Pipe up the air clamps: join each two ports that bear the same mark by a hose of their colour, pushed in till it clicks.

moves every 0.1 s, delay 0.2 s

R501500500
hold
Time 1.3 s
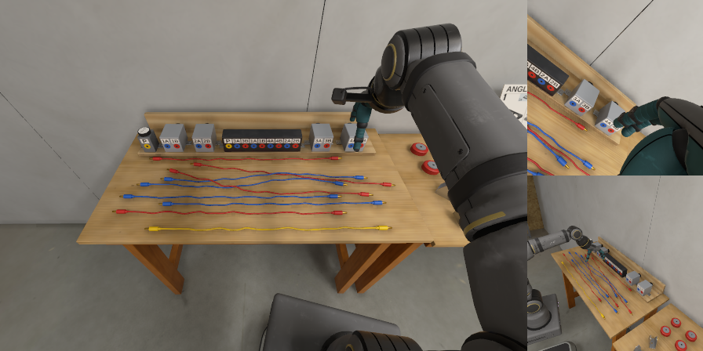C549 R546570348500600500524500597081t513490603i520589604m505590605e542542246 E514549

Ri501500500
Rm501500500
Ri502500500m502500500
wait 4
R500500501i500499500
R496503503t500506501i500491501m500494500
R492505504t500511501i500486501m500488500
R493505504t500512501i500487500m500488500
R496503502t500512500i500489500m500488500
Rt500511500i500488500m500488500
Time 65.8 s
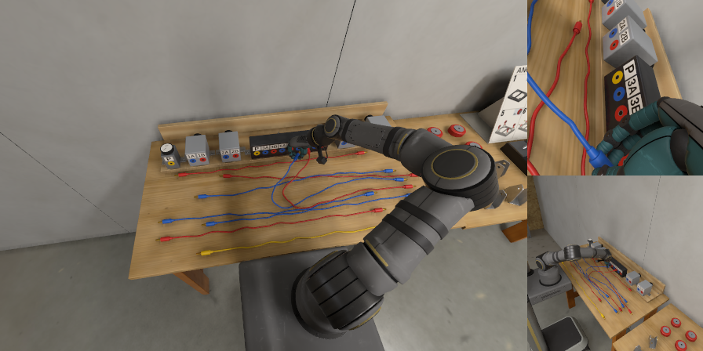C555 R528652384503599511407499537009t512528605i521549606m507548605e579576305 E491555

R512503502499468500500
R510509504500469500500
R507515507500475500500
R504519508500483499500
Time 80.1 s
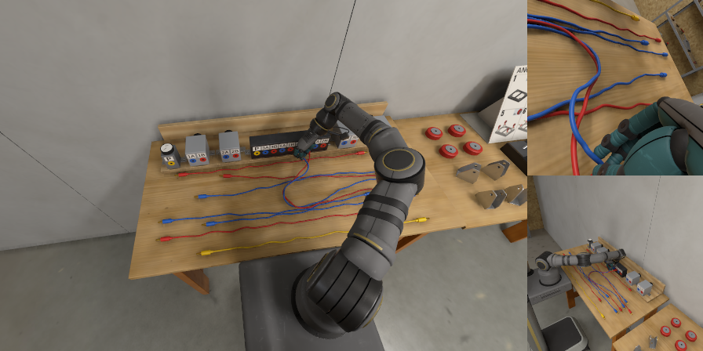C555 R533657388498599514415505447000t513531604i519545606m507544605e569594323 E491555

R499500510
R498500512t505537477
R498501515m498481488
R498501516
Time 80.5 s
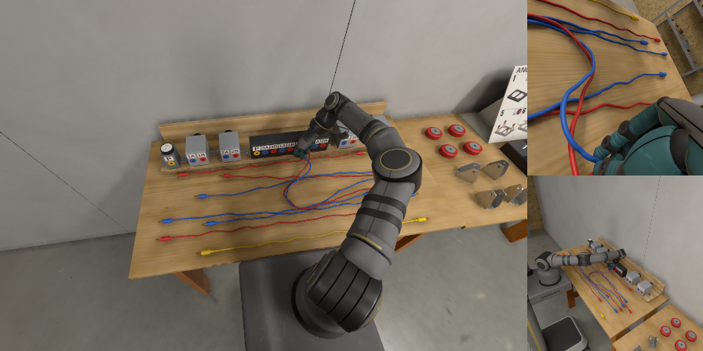C555 R533657389498599513415505447000t514533604i521544606m506545605e567595325 E491555

R498501516
hold
R499502512
hold
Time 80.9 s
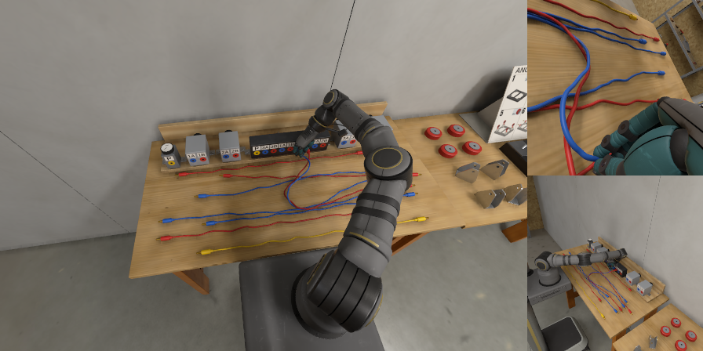C554 R532657392498599512416505447000t515534604i521545606m506546606e564596328 E491555

hold
Rm497478487
R499502510t503534478m497479487
R499501504501501500500t501525486i495484492m498485491
R500500497500500500500t499505497i498500498m499499497e510496493
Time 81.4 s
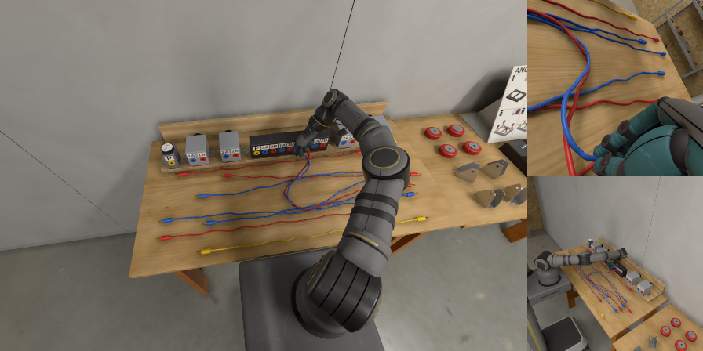C554 R532657392498599512416505446000t515535604i522545606m506546606e564596328 E491555

R498500495t498489501i500510499m500509499e510497494
R497499496t499486502i501510499m500510500
R497497497t498485501i500510499m499510501
R499494497t499491500i500504499m499504500
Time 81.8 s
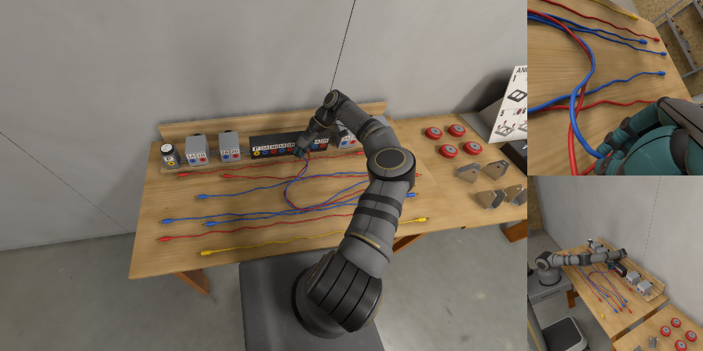C555 R532657389498599512416505446008t514530604i520551605m506551605e567595324 E491555

R500489498t500498500i500501500
R500482497500501500500t500502500m500499500
R493478495499508500500
R483476492498517500500i500499500
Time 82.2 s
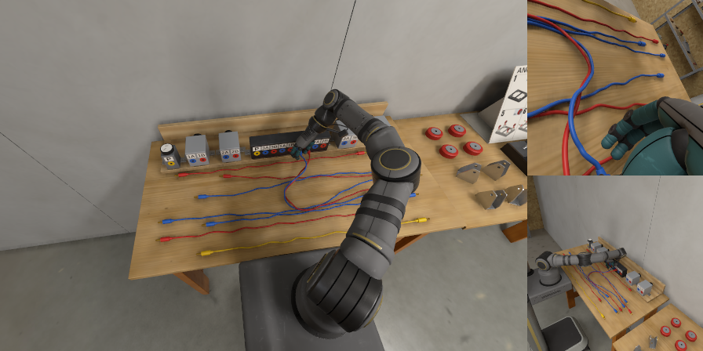C555 R532655388498599512416505447025t513520604i520557605m505557605e568593323 E491555

R472480490497526500500
R465486490497531500500
R461492491497533501500
R460495492497534501500e503477486
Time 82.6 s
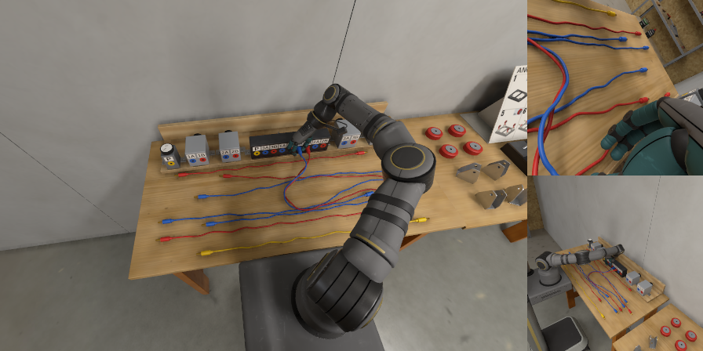C555 R525647386501599510406504465022t513522604i520557605m505557605e571585319 E491555

R460497493497534502500e498476488
R459498493497534502500
R459499492498534502500
R459500492498534502500
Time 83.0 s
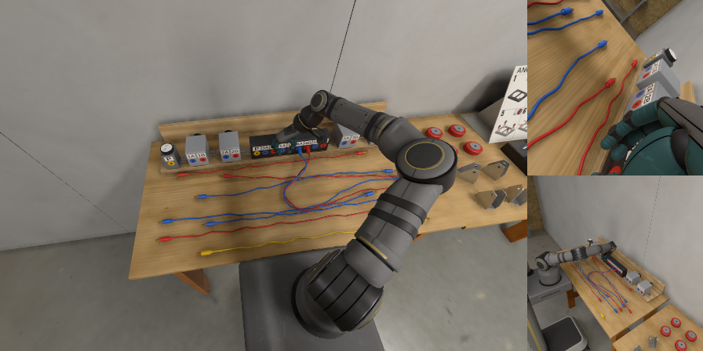C555 R512646383503600506400503505022t513522604i520557605m505557605e570576314 E491555

R459501492498534502500
R459502493498534503500
R460504493498534503500
R461505492499534503500
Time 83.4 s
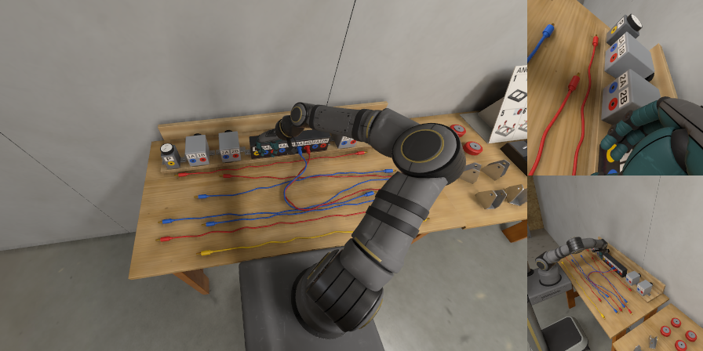C555 R497646380503600502410502544022t513522604i520557605m505557605e559563312 E491555

R464505493499532503500
R467504494500529503500
R471504495500526503500
R472505495500524502500
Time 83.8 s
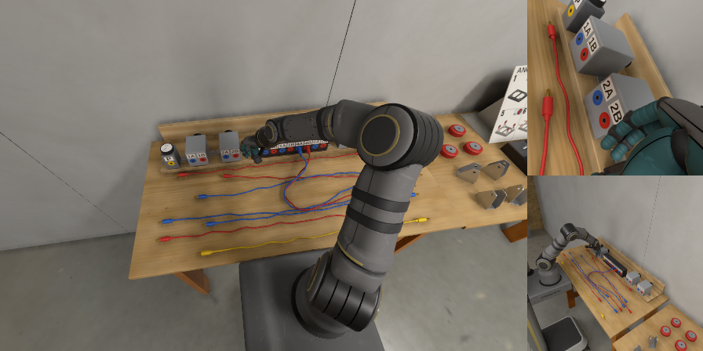C555 R484648377500600499434501575022t513522604i520557605m505557605e537553308 E491555

R474506495500524502500
R474508495500524502500
R475512495501526502500
R475517495501527502500
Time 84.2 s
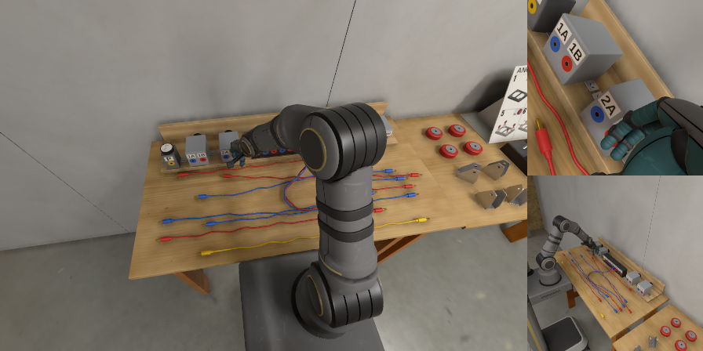C555 R475650375497600499459500591022t513522604i520557605m505557605e514551301 E491555

R479522496502527501500
R484526498502525501500
R491521499502517500500
R497512500501509500500
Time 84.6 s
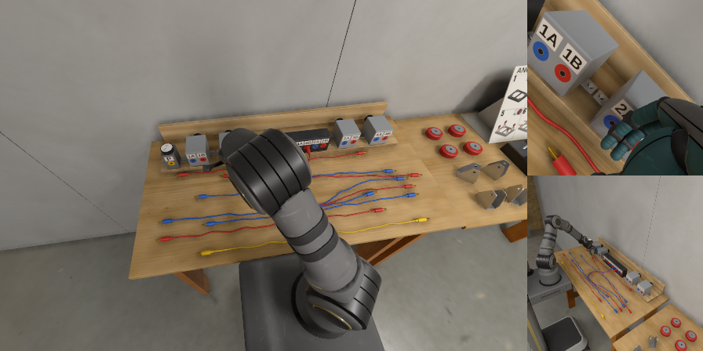C555 R466657374494600501490498599022t513522604i520557605m505557605e492559292 E491555

hold
hold
hold
hold
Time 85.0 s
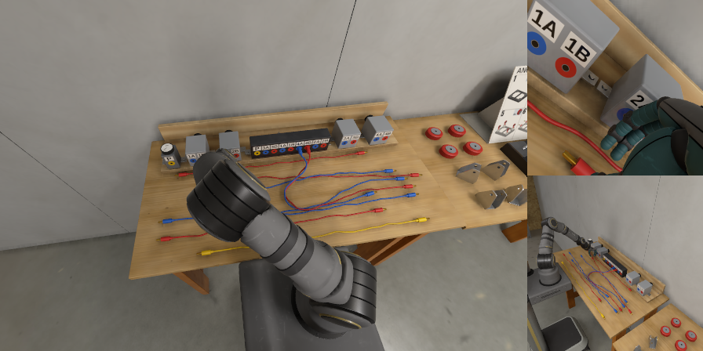C555 R465661374494600503502497600022t513522604i520557605m505557605e487563290 E491555

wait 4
R502504500
R502509500500499501500
R502515500
R501518500
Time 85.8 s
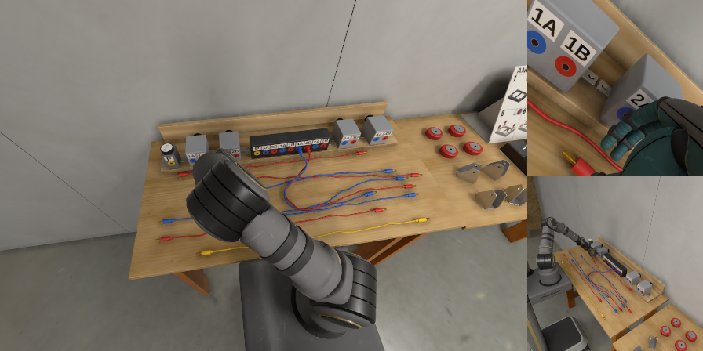C555 R465662374494600503501497600022t513522604i520557605m505557605e486564290 E491555

R501517500
R501513500
R501507501
hold
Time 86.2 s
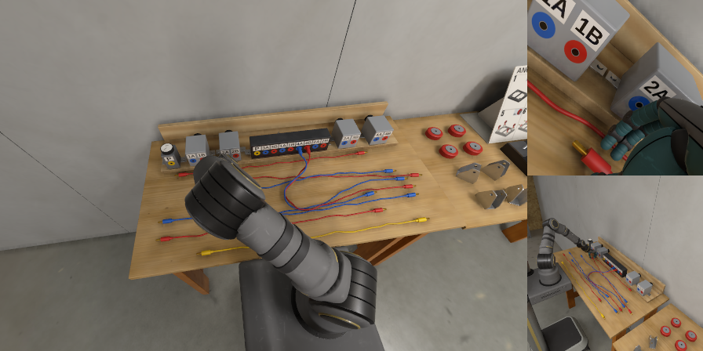C555 R465667373494600503501497600022t513522604i520557605m505557605e484567292 E491555

hold
Rt500502500i500498500m500497500
Rt500505500i500496500m500495500
R501501500500501500500i500496500m500495500
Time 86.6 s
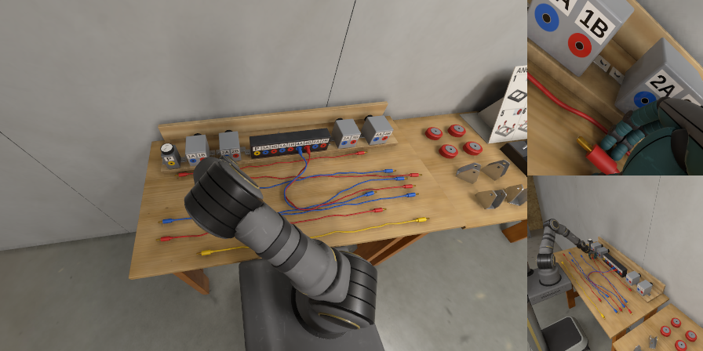C555 R465668374493600503501497600022t512522604i520556605m505556605e484567292 E491555

Rt500505500i500495500m500495500
Rt500506500i500495500m500495500
R501499501500502499500t500506500i500495500m500495500
R502489501500506500500t500507500i500495500m500495500
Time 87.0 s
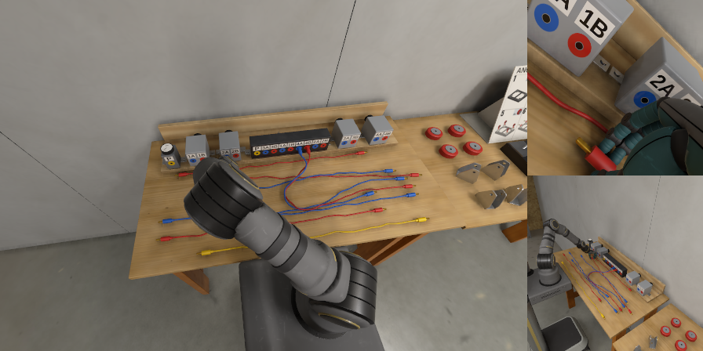C555 R465668373493600503501497600014t512524605i520551605m505550605e484567292 E491555

R503476501500511500500t500506499i499499500m500498499
R508464502500519500500t501512496i499496498m500495497e499491479
R514459502499527500500t502518493i498493496m499493495
R524462504499533500500t502518493i498492496m499491495
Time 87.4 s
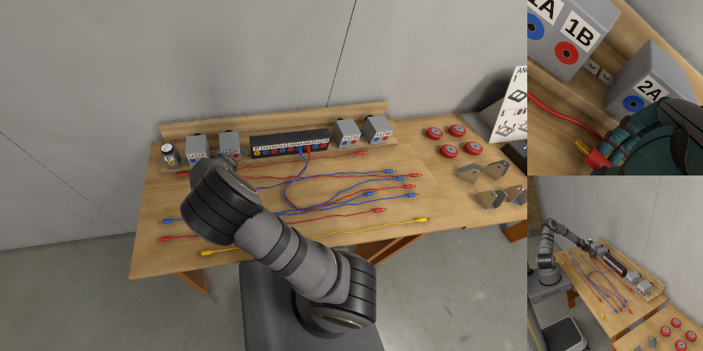C555 R466662374494600503513498599010t512527605i520549606m506549606e484566287 E491555

R532469505499535500500i498492497
R541479507500535500500
R545488507500534500500
R548494508500534500500
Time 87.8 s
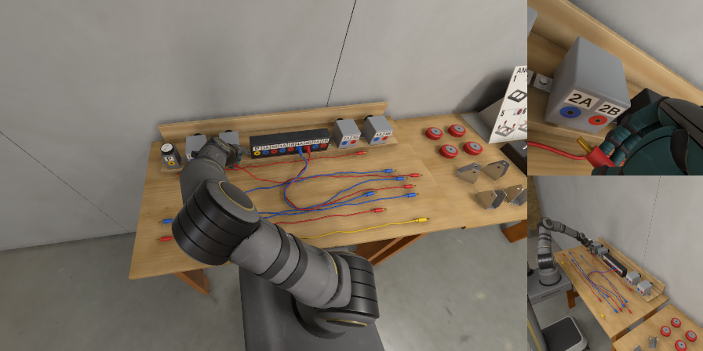C555 R476650375495600504550499586009t513528605i519549605m505548605e483565283 E491555

R548498508499534500500
R548500508499534500500
R548502508499534500500
R547507509500534500500
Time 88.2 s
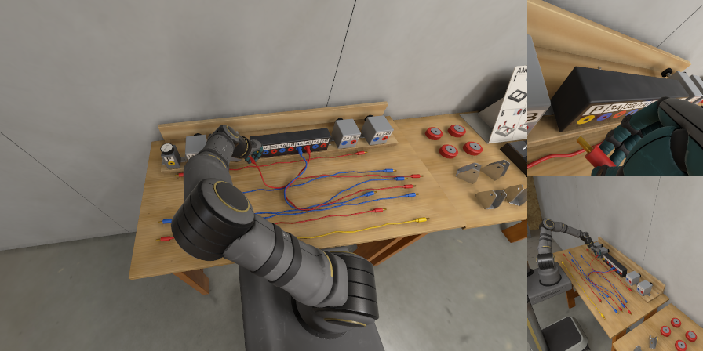C555 R490649378496600506578499563009t513528605i519550605m505548605e481568285 E491555

R544512511500533500500
R534519513500526500500t500516494
R522523513500518501500
R511519509500509500500
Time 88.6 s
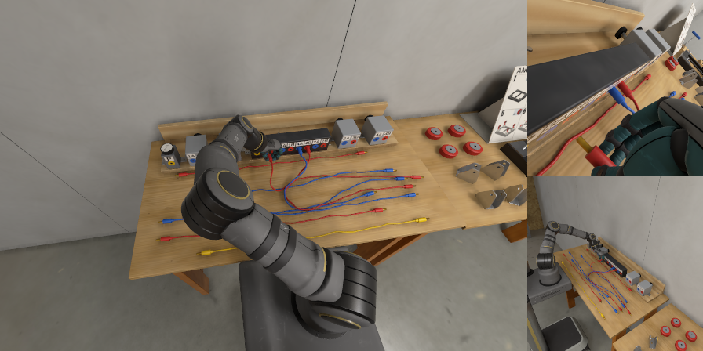C555 R507653381499600506597500524009t513528605i519550605m505548605e481576297 E491555

R505510505500504500500
hold
hold
hold
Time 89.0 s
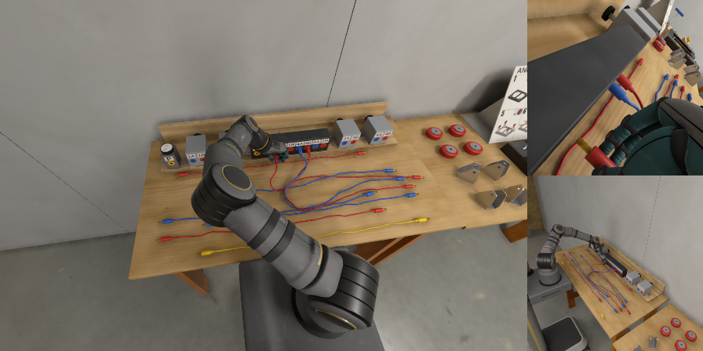C555 R509657384499600506599500515009t512527605i519549605m505548605e481580302 E491555

R501500502502496501500t501519493i499490497m500491496
R501500503504493501500t501521492i499489496m500490495
R501500505504493501500
R501499506i498490496
R500499506t502522491
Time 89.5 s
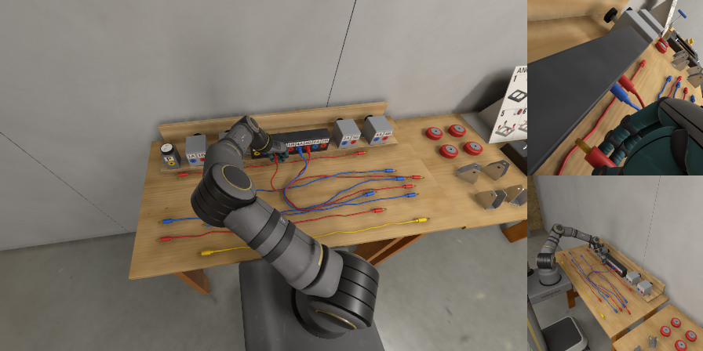C555 R509658384498600508598500519008t512528605i520549605m506548605e481579301 E491555

R500500505
R500500505
R500500507
R500500510
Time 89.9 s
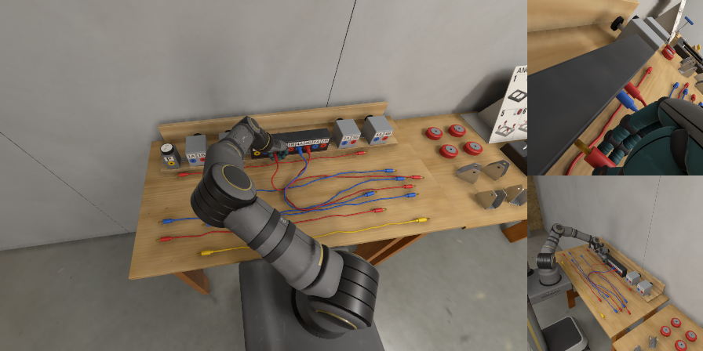C555 R509657386498599510597500522008t512528604i520548605m506548605e481580301 E491555

R499500512
hold
hold
R499500504
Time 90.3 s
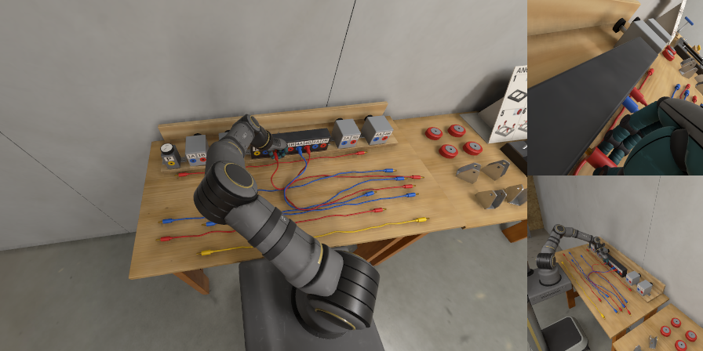C555 R509657389498599510598500522008t511528604i520549605m506549605e482581304 E491555

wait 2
R500500501t504516494i498492497m499492496
R501500498501501500500t501506499i499497499m499497499
R501501489502506501500t500499500i500501500m500501500
R501501481503513503500
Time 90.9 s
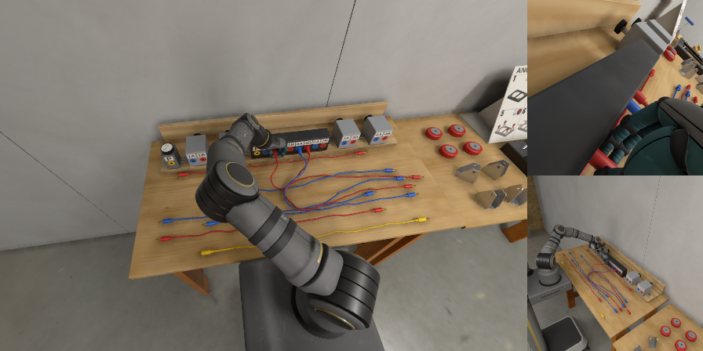C555 R509658389498599510598500522009t511527604i520549605m506548605e482581304 E491555

R502501481504517504500t499499500i500502500m500502500
R501500488505518504500t499498500i500502500m500503500
Ri500504500m500505500
R501500500502506501500t501499500
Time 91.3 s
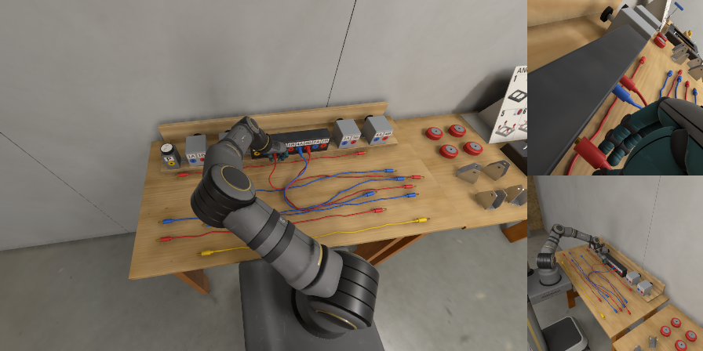C555 R509658384497599513599502510011t511526605i520550605m506550605e481580301 E491555

hold
R501500500500501500500m499501500
Rt501500500
hold
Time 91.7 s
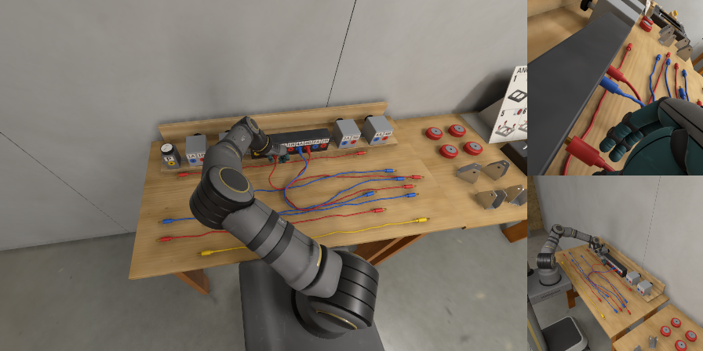C555 R509658384496598517600504500017t512524605i520554605m506555605e480581301 E491555

R500499501500501501500t501504500i500497500m500497500
R499498500501506502500t500506500i500495500m500495500
R498498499503512503500t500506500i500495500
R499499499505517503500t500506500i500495500m500495500
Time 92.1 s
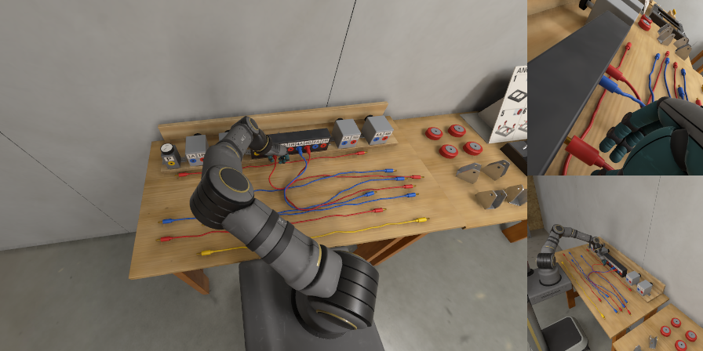C555 R509658384496598517600504498014t513526605i520553605m505553605e480581301 E491555

R500499499505517503500t500505500i500495500m500495500
R501499500504512503500t500506500i500495500m500495500
Rt500501500m500494500
Ri500500499m500494499
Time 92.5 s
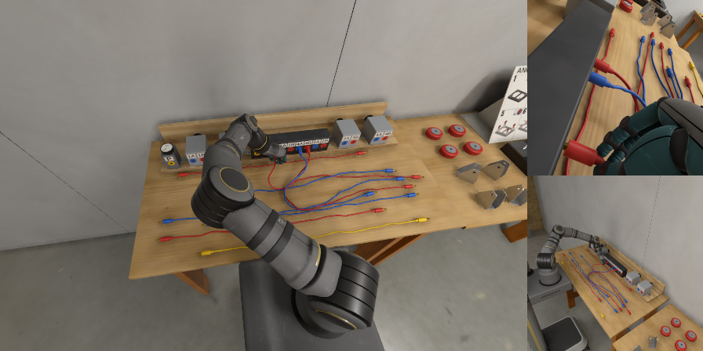C555 R508657383496597524597509479004t512531606i520547606m505548606e481582302 E491555

R501500501m500493499
Rt501507498i499498499m500497498
R500500502500501500500t502520493i498492498m499492495
R501500504t504531486i497486495m498487492
